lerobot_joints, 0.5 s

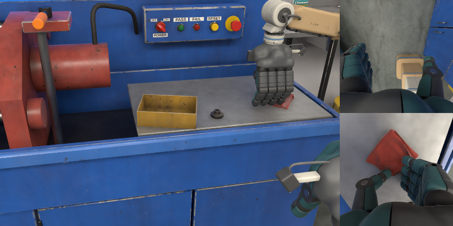R joints 12 30 93 -149 103 96, 454 -407 29, 0 0 -100, 3 100 0, 28, tips 0 -29 181, 43 25 183, 14 25 183, -14 25 183, -43 25 183. L joints 50 12 50 14 -97 96, 658 243 88, 0 0 -100, 0 -100 0, 156, tips 0 97 180, 43 -93 183, 14 -93 183, -14 -93 183, -43 -93 183. Torso joints 600. Camera 968 536 495, -18 -87 -46, -98 20 1
{"right_j1.pos": 11.6, "right_j2.pos": 30.4, "right_j3.pos": 92.5, "right_j4.pos": -149.1, "right_j5.pos": 102.7, "right_j6.pos": 96.4, "right_grip.pos": 18, "right_thumb_x.pos": 0.0, "right_thumb_y.pos": -28.7, "right_thumb_z.pos": 180.6, "right_index_x.pos": 42.7, "right_index_y.pos": 25.0, "right_index_z.pos": 183.3, "right_middle_x.pos": 14.2, "right_middle_y.pos": 25.1, "right_middle_z.pos": 183.3, "right_ring_x.pos": -14.2, "right_ring_y.pos": 25.0, "right_ring_z.pos": 183.3, "right_little_x.pos": -42.7, "right_little_y.pos": 25.0, "right_little_z.pos": 183.3, "left_j1.pos": 49.6, "left_j2.pos": 12.0, "left_j3.pos": 49.6, "left_j4.pos": 13.7, "left_j5.pos": -97.4, "left_j6.pos": 96.0, "left_grip.pos": 100, "left_thumb_x.pos": 0.0, "left_thumb_y.pos": 96.6, "left_thumb_z.pos": 180.2, "left_index_x.pos": 42.7, "left_index_y.pos": -93.4, "left_index_z.pos": 183.4, "left_middle_x.pos": 14.2, "left_middle_y.pos": -93.4, "left_middle_z.pos": 183.4, "left_ring_x.pos": -14.2, "left_ring_y.pos": -93.4, "left_ring_z.pos": 183.4, "left_little_x.pos": -42.7, "left_little_y.pos": -93.4, "left_little_z.pos": 183.4, "t1.pos": 600.3}

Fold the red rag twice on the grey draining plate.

{"right_j1.pos": 11.4, "right_j2.pos": 29.7, "right_j3.pos": 92.7, "right_j4.pos": -149.6, "right_j5.pos": 102.5, "right_j6.pos": 96.4, "right_grip.pos": 0, "right_thumb_x.pos": 0.0, "right_thumb_y.pos": -8.0, "right_thumb_z.pos": 173.4, "right_index_x.pos": 42.7, "right_index_y.pos": 14.7, "right_index_z.pos": 181.1, "right_middle_x.pos": 14.2, "right_middle_y.pos": 14.7, "right_middle_z.pos": 181.1, "right_ring_x.pos": -14.2, "right_ring_y.pos": 14.7, "right_ring_z.pos": 181.1, "right_little_x.pos": -42.7, "right_little_y.pos": 14.7, "right_little_z.pos": 181.1, "left_j1.pos": 49.6, "left_j2.pos": 12.0, "left_j3.pos": 49.7, "left_j4.pos": 13.7, "left_j5.pos": -97.5, "left_j6.pos": 96.0, "left_grip.pos": 100, "left_thumb_x.pos": 0.0, "left_thumb_y.pos": 96.6, "left_thumb_z.pos": 180.2, "left_index_x.pos": 42.7, "left_index_y.pos": -93.4, "left_index_z.pos": 183.4, "left_middle_x.pos": 14.2, "left_middle_y.pos": -93.4, "left_middle_z.pos": 183.4, "left_ring_x.pos": -14.2, "left_ring_y.pos": -93.4, "left_ring_z.pos": 183.4, "left_little_x.pos": -42.7, "left_little_y.pos": -93.4, "left_little_z.pos": 183.4, "t1.pos": 600.2}
